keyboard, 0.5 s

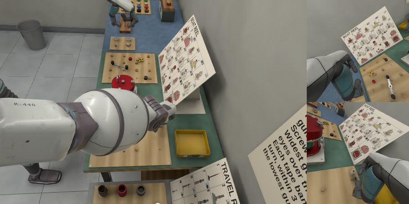R 91 698 439, 1 100 0, 65 -1 76, 10, tips 24 36 133, 26 79 135, 9 54 93. L -102 539 902, 0 100 0, -100 0 -7, 13, tips 24 -35 134, 26 -81 135, 9 -54 93. Base. Camera 728, 6 78 62, 100 -8 0

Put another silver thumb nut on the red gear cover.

R> d5 f21 w4
